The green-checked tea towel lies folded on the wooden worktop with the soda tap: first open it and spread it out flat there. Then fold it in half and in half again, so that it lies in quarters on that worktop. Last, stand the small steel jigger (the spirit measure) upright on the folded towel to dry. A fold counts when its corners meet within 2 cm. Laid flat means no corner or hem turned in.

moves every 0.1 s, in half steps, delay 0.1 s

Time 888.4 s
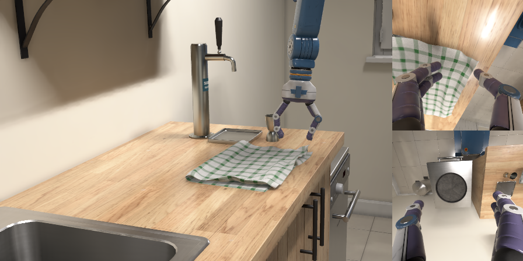C513 R593499740500600499458499409126t500425646i512574647m488574647e672431703 L563589614490599491596508473060t500539645i512462646m488462647e592453603

L512506482498538503500
L512506482498540503500
L515508481496540502500
L515508481496540502500
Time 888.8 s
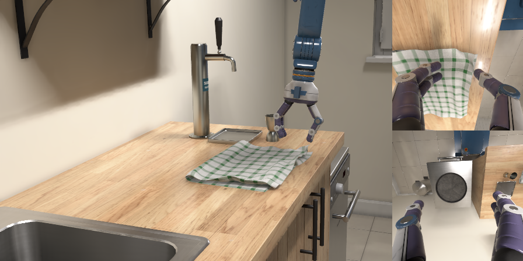C513 R593499740500600499458499409126t500425646i512574647m488574647e672431703 L563589612486599492584508447060t500539645i512462646m488462647e591453599

L516508484498538503500
L514508486499538502500
L514506486497538501500
L514506486496540502500
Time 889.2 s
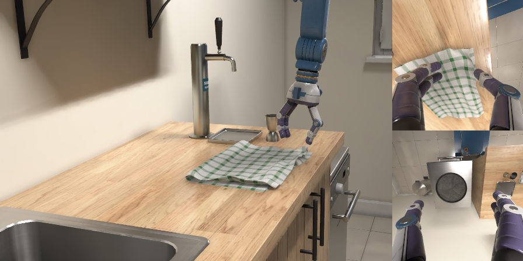C513 R593499740500600499458499409126t500425646i512574647m488574647e672431703 L563590611483598496566508425060t500539645i512462646m488462647e590454593

L514506486496538502500
L512506486496538502500
L512506486496538502500
L512506486496538502500
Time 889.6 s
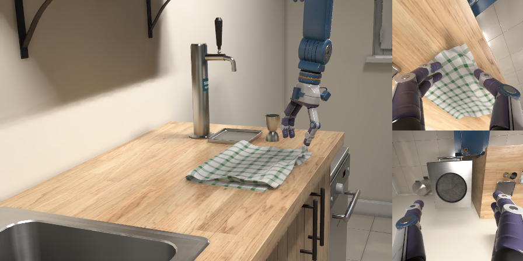C513 R593499740500600499458499409126t500425646i512574647m488574647e672431703 L564590609481598499541507409060t500539645i512462646m488462647e589455586

L510504485496538502500
L508504484496538502500
L509502487497538501500
L508502488497538501500
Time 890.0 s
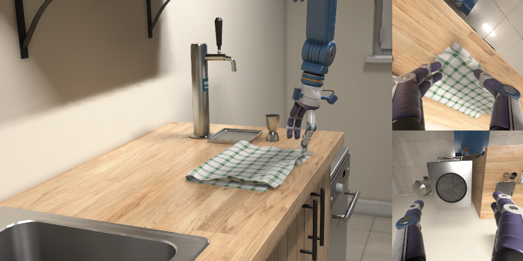C513 R593499740500600499458499409126t500425646i512574647m488574647e672431703 L564591607479598503514506401060t500539645i512462646m488462647e588457575

L506502487496532502500
L506502487496526502500
L507500490497514501500
L508500491
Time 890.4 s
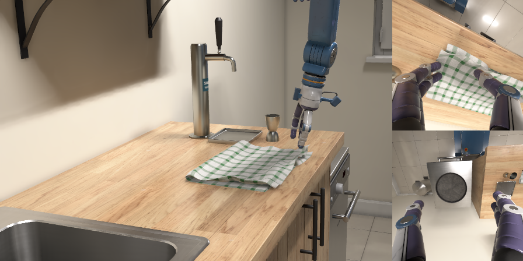C513 R593499740500600499458499409126t500425646i512574647m488574647e672431703 L564591607479598506492504400060t500539645i512462646m488462647e588460567

L507502493498500499500
L507502493
hold
hold
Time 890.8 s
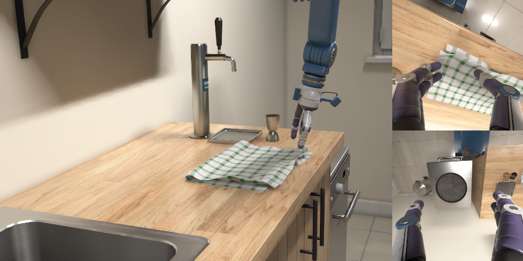C513 R593499740500600499458499409126t500425646i512574647m488574647e672431703 L564591607480598506491504400060t500539645i512462646m488462647e588460566

hold
hold
L507502490
hold
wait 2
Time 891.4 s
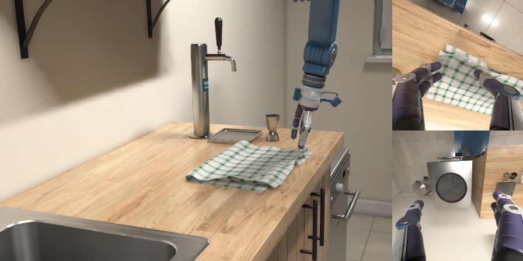C513 R593499740500600499458499409126t500425646i512574647m488574647e672431703 L564591606480598506491504400060t500539645i512462646m488462647e588461565

L506500494500490500500t500488500i500512500m500512500
L508500496501480498500
L508500498499472497500t500488500i500512500m500512500
L509502501499468497500t500497499i500503499m500503499
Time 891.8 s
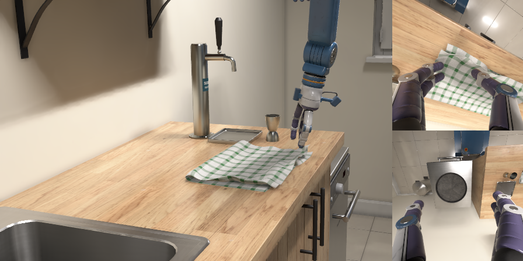C513 R593499740500600499458499409126t500425646i512574647m488574647e672431703 L564591607479598505498505400045t500532645i512469647m488470647e588460568

L508502503499464497500t500489498i500508498m500509498
L509502504499464497500t500497499i500503499m500503499
L509502504501464498500t500491498i500507499m500508498
L511504502501464498500t500500501i500500501m500500501
